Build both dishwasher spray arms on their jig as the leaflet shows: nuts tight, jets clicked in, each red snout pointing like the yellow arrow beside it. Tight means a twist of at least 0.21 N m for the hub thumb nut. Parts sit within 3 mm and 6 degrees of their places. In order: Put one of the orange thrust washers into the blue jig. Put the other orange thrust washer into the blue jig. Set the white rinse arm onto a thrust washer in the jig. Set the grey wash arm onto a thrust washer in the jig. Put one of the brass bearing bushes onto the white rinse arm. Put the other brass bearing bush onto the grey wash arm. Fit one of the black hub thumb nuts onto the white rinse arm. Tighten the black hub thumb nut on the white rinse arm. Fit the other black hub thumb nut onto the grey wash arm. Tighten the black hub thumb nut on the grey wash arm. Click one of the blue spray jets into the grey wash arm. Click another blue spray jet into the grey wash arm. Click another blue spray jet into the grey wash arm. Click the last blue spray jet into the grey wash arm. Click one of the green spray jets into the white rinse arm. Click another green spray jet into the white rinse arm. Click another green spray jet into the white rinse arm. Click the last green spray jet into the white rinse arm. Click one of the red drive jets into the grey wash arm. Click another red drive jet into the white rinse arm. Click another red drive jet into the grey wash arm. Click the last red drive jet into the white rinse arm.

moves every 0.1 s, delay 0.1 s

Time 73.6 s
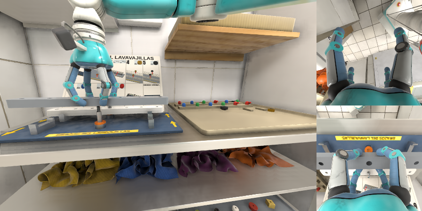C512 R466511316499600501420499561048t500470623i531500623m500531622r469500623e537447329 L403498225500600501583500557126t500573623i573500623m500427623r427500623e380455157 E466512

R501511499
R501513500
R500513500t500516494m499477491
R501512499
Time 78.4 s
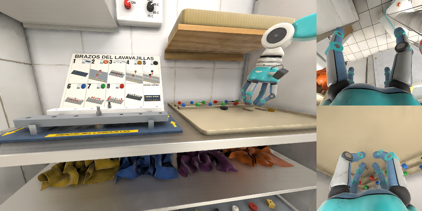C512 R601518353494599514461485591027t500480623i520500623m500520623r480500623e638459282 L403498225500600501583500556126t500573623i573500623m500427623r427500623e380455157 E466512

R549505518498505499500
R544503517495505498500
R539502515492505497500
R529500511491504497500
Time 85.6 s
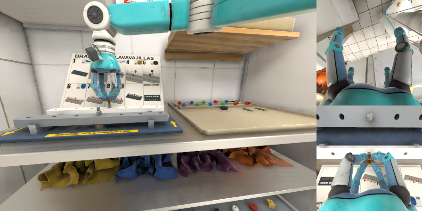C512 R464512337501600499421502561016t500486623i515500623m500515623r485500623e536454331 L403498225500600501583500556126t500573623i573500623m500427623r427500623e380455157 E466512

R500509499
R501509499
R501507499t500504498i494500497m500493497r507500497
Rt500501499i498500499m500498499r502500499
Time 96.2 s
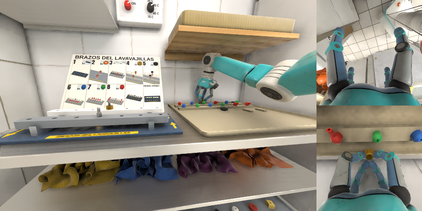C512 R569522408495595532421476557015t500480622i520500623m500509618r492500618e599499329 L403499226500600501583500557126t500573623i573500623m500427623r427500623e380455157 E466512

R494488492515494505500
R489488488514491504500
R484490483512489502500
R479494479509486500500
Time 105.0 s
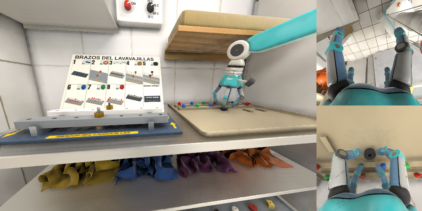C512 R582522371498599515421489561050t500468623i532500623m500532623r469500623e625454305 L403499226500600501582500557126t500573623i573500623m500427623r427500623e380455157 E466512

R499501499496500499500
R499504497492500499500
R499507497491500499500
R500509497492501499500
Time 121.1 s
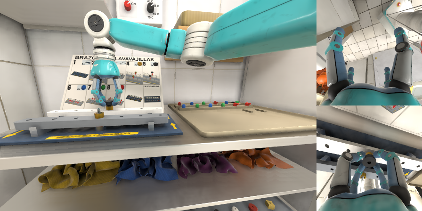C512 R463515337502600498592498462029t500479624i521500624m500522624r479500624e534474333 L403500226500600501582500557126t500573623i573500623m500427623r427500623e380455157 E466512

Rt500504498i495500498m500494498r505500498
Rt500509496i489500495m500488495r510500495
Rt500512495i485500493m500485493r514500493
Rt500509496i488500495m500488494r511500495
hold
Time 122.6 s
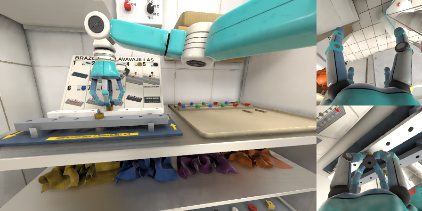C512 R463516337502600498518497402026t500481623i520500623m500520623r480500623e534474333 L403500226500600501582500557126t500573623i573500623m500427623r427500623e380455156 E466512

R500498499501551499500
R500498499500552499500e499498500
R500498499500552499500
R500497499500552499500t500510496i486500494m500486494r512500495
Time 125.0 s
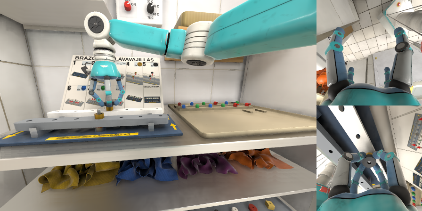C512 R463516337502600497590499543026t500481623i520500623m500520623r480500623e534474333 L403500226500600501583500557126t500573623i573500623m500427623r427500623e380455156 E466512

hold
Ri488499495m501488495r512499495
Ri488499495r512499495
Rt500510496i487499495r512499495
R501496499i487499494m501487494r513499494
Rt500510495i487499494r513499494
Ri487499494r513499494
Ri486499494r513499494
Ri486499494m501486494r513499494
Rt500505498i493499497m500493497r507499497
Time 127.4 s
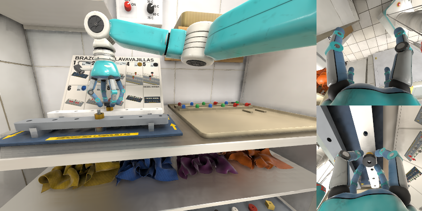C512 R464516337502600498558501582040t500474623i526500623m500527623r474500623e534474333 L403500226500600501583500557126t500573623i573500623m500427623r427500623e380455156 E466512

R500498499499448501500
R500498499499448501500e502497500
R500498499500448501500
R501497499500448501500
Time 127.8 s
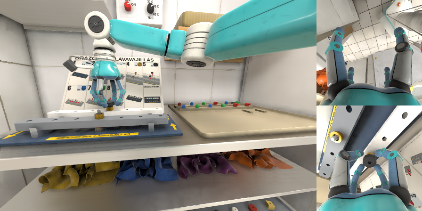C512 R464516337502600497493503600040t500474623i526500623m500527623r474500623e534474333 L403500226500600501583500556126t500573623i573500623m500427623r427500623e380455156 E466512

R501498499499449501500
R501499500499448501500
R500499500500448501500
R500498499500448501500e500497500
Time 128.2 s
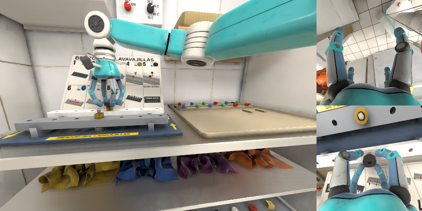C512 R464516337502600497425503566040t500474623i526500623m500527623r474500623e534474333 L403500226500600501583500557126t500573623i573500623m500427623r427500623e380455156 E466512

R500497499500448501500
R501497499500448501500
R501499499499448501500
R500499500499448501500
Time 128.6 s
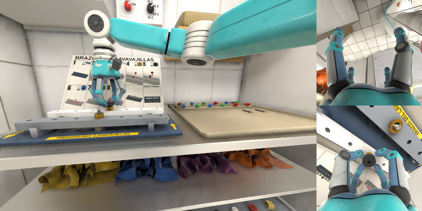C512 R464516337502600498401501484040t500474623i526500623m500527623r474500623e534474333 L403500226500600501582500557126t500573623i573500623m500427623r427500623e380455156 E466512

R500498500500448501500
R501497499500448501500e500497500
R501498499500448501500
R500498499500448501500
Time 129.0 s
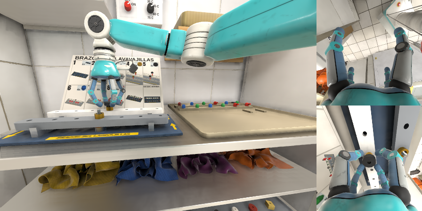C512 R464516337502600498434499425040t500474623i526500623m500527623r474500623e534474333 L403500226500600501582500557126t500573623i573500623m500427623r427500623e380455156 E466512

R500499499499448501500
R500498500499449501500
R501498499500448501500
R501498499500448501500e500498500
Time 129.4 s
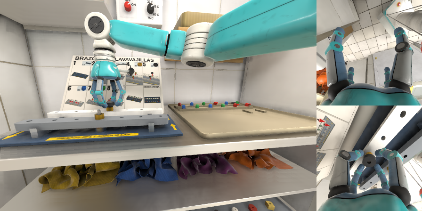C512 R463516337502600497516497401040t500474623i526500623m500527623r474500623e534475333 L403501226500600501583500557126t500573623i573500623m500427623r427500623e380455156 E466512

R501498500500449501500
R500498500500449501500
R500498499499448501500
R500498499499460501500t500506500i495500500m500495500r504500500
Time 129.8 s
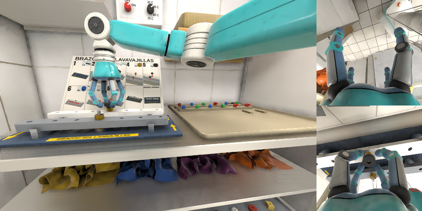C512 R463517337502600498581497441040t500474623i526500623m500527623r474500623e534475333 L403501226500600501582500557126t500573623i573500623m500427623r427500623e380455156 E466512

R501498499500481501500
Rt500506500i495500500r504500500
Rt500506500i495500500m500495500r505500500
Rt500501499i495500500m500495500
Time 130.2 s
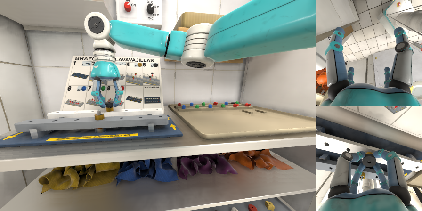C512 R464517337502600498594498465030t500479624i522500623m500522623r478500623e534475333 L403501226500600501583500557126t500573623i573500623m500427623r427500623e380455156 E466512

Ri499500500m500495500r505500500
Rt500505498i496500498m500497499r502500499
Rt500510496i490500495m500492496r508500496
Rt500512496i486500494m500489495r511500495
Ri487500495m500489495r511500495
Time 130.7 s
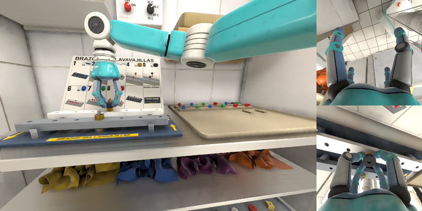C512 R464517337502600498593498464026t500480623i520500623m500520623r480500623e534475333 L403501226500600501583500557126t500573623i573500623m500427623r427500623e380455156 E466512

hold
R501498499500512500500i487500495m500488495r511500495e499497500
R501498499500532499500i488500495m500489495 Le500502500
R501498499500547499500e499499500
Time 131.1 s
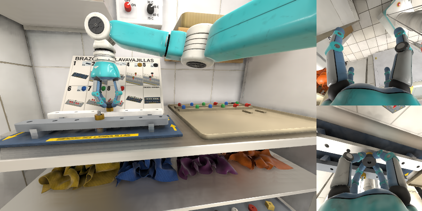C512 R464517337502600498591498458026t500481624i520500623m500520623r481500623e534475333 L403501226500600501582500557126t500573623i573500623m500427623r427500623e380455156 E466512

R501498499500552499500
R501498499501551499500t500511495i486500494m500488494r512500495
R501498499501552499500t500510496i488499495m500489495r510499496
R501498499500552499500t500511495i487499494m500487494r512499495e501498501
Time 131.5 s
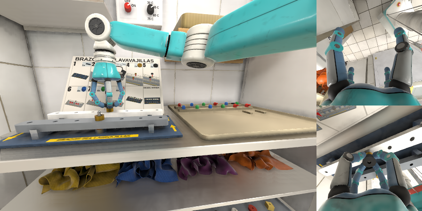C512 R463517337501600498539497408025t500481624i519500623m500519623r481500622e534475333 L403501226500600501582500557126t500573623i573500623m500427623r427500623e380455156 E466512

R501498499500551499500t500510496i488499495m500489495r510499496
R501497499500552499500i488499495r510499496
R501497499500552499500t500511495i487499494m500487494r512499495
R501498499500552499500t500510496i488499495m500489495r510499496
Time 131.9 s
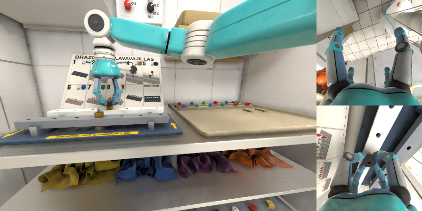C512 R464515337501600498462499407025t500481624i520500623m500519623r481500623e534473333 L403500226500600501583500557126t500573623i573500623m500427623r427500623e380455156 E466512

R501498499500552499500i487499494m500488494r511499495
R501497499500551499500i488499495m500489495r510499496e501497500
R500497499500551499500i488499495r510499496
R500497499501552499500t500511495i486499494m500487494r512499495
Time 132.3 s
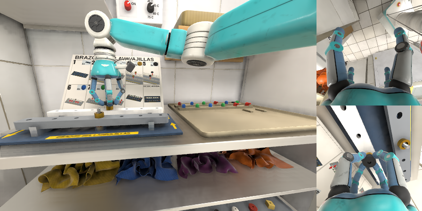C512 R464516337501600498405501469025t500481624i520500623m500520623r481500623e534473333 L403500226500600501582500557126t500573623i573500623m500427623r427500623e380455156 E466512

R501497499501553499500t500510496i488499495m500489496r510499496
R501497499500552499500i488499495r510499496
R500497499500552499500i488499495m500489495r510499496
R500497499500552499500r510499496e499497499
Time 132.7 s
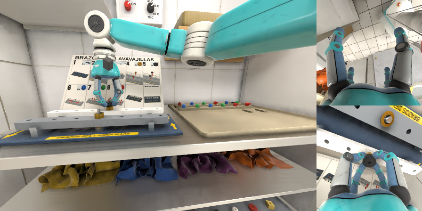C512 R464516337502600498407502537025t500481624i520500623m500520623r481500623e534474333 L403500226500600501583500557126t500573623i573500623m500427623r427500623e380455156 E466512

R500497499501552499500 Le500499499
R501498499501552499500e500499500
R501497499500552499500
R500497499500553500500
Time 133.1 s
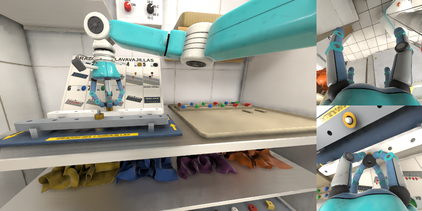C512 R464517337502600498469503595025t500481624i520500623m500520623r481500623e534475333 L403501226500600501582500557126t500573623i573500623m500427623r427500623e380455156 E466512

R501497499501552499500
R501497499501551499500e501497501
R500497499501551499500
R501497499500551499500
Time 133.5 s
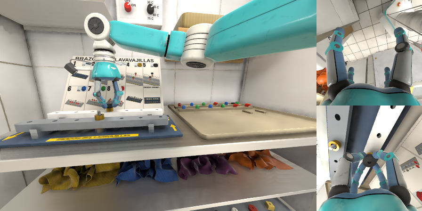C512 R464516337502600498537501593025t500481624i520500623m500520623r481500623e534474333 L403501226500600501583500556126t500573623i573500623m500427623r427500623e380455156 E466512

R501497499500551499500
R501497499501540499500
R501497499501520500500
R501497499500505500500
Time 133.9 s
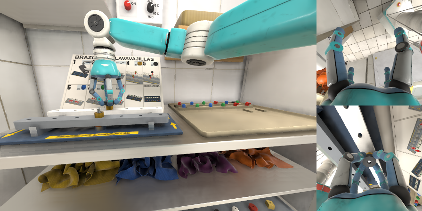C512 R464516337502600498590499544025t500481624i520500623m500520623r481500623e534474333 L403500226500600501582500557126t500573623i573500623m500427623r427500623e380455156 E466512

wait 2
Rt500505498i494499497m500494498r505499498
Rt500499500i499500500m500499500r501500500
Rt500498500i501500500m500501500r498500500
Rt500498500i502500500m500503500r497500500
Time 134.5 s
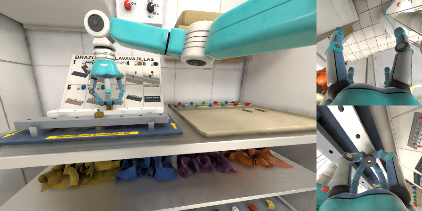C512 R464515337502600498590499543029t500479624i521500624m500521623r479500623e534473333 L403500226500600501583500557126t500573623i573500623m500427623r427500623e380455156 E466512

Rt500497500i503500500m500504500r496500500
Rt500494500i506500500m500507500r494500500
Rt500495499i505500499m500504500r496500500
hold
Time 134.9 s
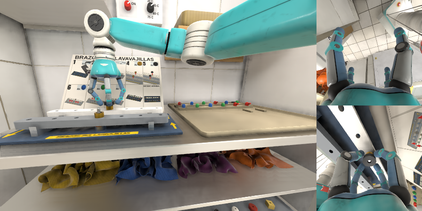C512 R464515337502600498590499543039t500474624i526500624m500526623r474500623e534473333 L403500226500600501583500557126t500573623i573500623m500427623r427500623e380455157 E466512

Ri501500500
hold
R500499499500489500500
R500499499500468501500e501498500
R501499500500453501500
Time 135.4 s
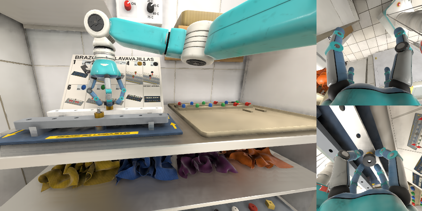C512 R463516337502600498584500555040t500473623i527500623m500526623r474500623e534473333 L403500226500600501582500557126t500573623i573500623m500427623r427500623e380454156 E466512

R501498500500449501500t500501500
R501499499499448501500
R500498499499448501500
R500498499500448501500
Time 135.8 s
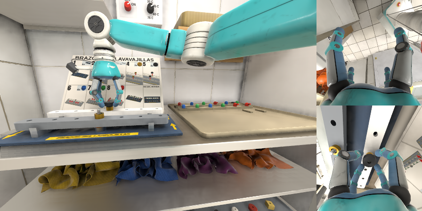C512 R464516337502600498522502598040t500474623i527500623m500526623r474500623e534474333 L403500226500600501583500556126t500573623i573500623m500427623r427500623e380455156 E466512

R500498499500448501500e500496500
R501498499500448501500
R501497500499448501500
R501498500499449501500
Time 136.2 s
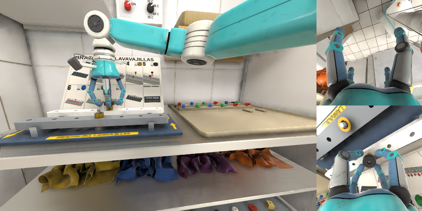C512 R463516337502600498455502589039t500474623i527500623m500526623r474500623e534473333 L403500226500600501583500556126t500573623i573500623m500427623r427500623e380455157 E466512

R500498500500449501500
R500498499500448501500
R500498499500448501500e500498500
R501498499500448501500
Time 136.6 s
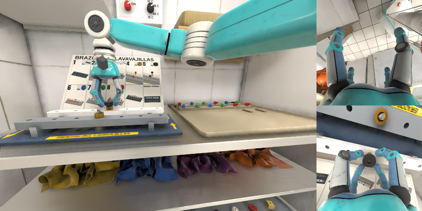C512 R463516337502600498402502522039t500474623i527500623m500526623r474500623e534474333 L403500226500600501582500557126t500573623i573500623m500427623r427500623e380455156 E466512

R501498499500448501500
R501499500499449501500
R500498500499448501500
R500498499500448501500e500497500
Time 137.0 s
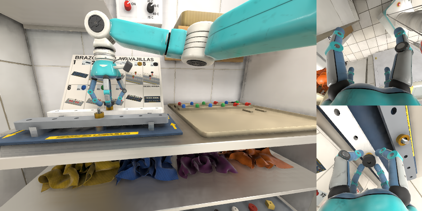C512 R464516337501600498411500455039t500474623i527500623m500526623r474500623e534474333 L403500226500600501582500557126t500573623i573500623m500427623r427500623e380455156 E466512

R500498499500448501500
R501497499500448501500
R501498499500448501500
R501498499500448501500
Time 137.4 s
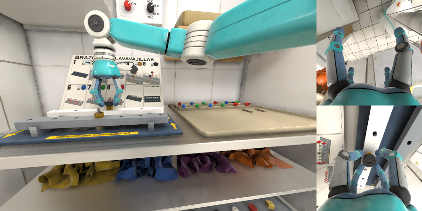C512 R463516337502600498468498405039t500474623i527500623m500526623r474500623e534473333 L403500226500600501582500557126t500573623i573500623m500427623r427500623e380455157 E466512

R500498499500448501500
R500498499500449501500e500498500
R500498500499449501500
R501498500499449501500
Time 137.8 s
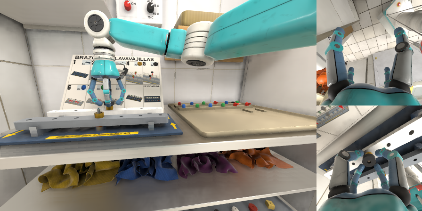C512 R464516337502600498544497410039t500474623i527500623m500526623r474500623e534473333 L403500226500600501582500557126t500573623i573500623m500427623r427500623e380455156 E466512

R501499499500449501500
R500498499500459501500t500505500i494500500m500495500r505500500
R500498499500481501500
R501498499500495500500t500505500i494500500m500495500r505500500
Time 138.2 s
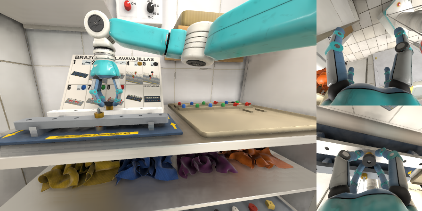C512 R463516337502600498593498464035t500476623i525500624m500524623r476500623e534474333 L403500226500600501582500557126t500573623i573500623m500427623r427500623e380455156 E466512

R501498500t500505500i494500500m500495500r505500500e502496500
Rt500501500i494500500m500495500r505500500
Ri499500500m500495500r505500500
Rt500505497i492500496m500494497r506500497
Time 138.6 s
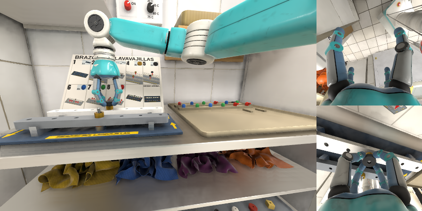C512 R464515337502600498594498465028t500479624i520500625m500520624r480500624e534473333 L403500226500600501583500557126t500573623i573500623m500427623r427500623e380455157 E466512

Rt500512495i484500492m500486493r514500493
Rt500513494i481500490m500484491r516500491
Ri482500491
hold
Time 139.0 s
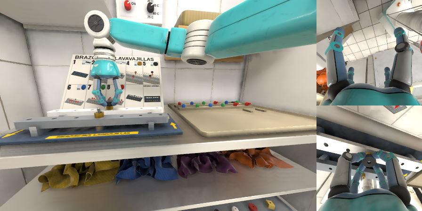C512 R464516337502600498594497465025t500481623i519500623m500519623r481500623e534473333 L403500226500600501582500557126t500573623i573500623m500427623r427500623e380455156 E466512

R500497499500512500500i483500492m500485493
R500497499500533500500
R500497499501547499500
R501497499501551499500
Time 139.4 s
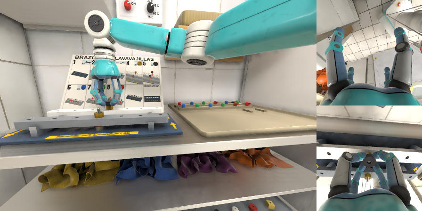C512 R463516337502600498571497430025t500481623i519500623m500519623r481500623e534473333 L403500226500600501582500557126t500573623i573500623m500427623r427500623e380455156 E466512

R501497499500552499500
R501497499500552499500e500498500
R501497499501552499500
R501497499501552499500
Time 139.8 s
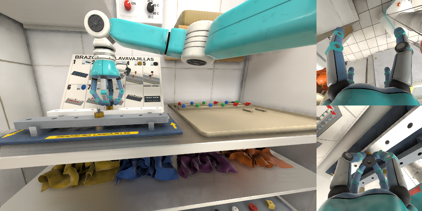C512 R464516337502600498501498400025t500481623i519500623m500519623r481500623e534473333 L403500226500600501582500557126t500573623i573500623m500427623r427500623e380455156 E466512

R501497499500552499500
R501497499500552499500
R501497499500552499500e501497500
R501497499500552499500
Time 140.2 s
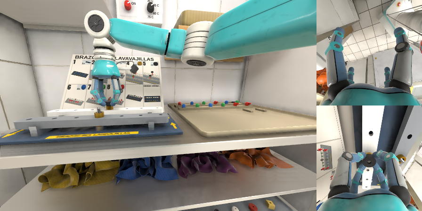C512 R464516337502600498437499422025t500481623i519500623m500519623r481500623e534474333 L403500226500600501582500557126t500573623i573500623m500427623r427500623e380455156 E466512

R501497499501552499500t500513494i481499490m500482491r518499491
R501497499501552499500t500514494i479499489m500480490r520499490
R501497499500552499500t500511496i483499492m500485493r515499493
R501497499500552499500i483499492r515499493
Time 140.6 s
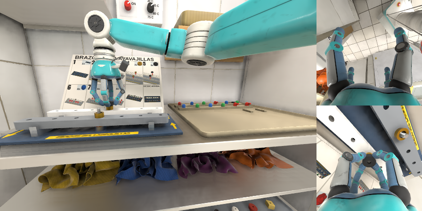C512 R464516337501600498401501489024t500481623i519500623m500519623r481500623e534473333 L403500226500600501583500557126t500573623i573500623m500427623r427500623e380455156 E466512

R501497499500552499500t500511495i483499492r515499493e501497500
R501497499500552499500t500512494i482499491m500483492r516499492
R501497499501552499500t500511495i483499492m500485493r515499493
R501497499501552499500t500512494i482499491m500483492r516499492
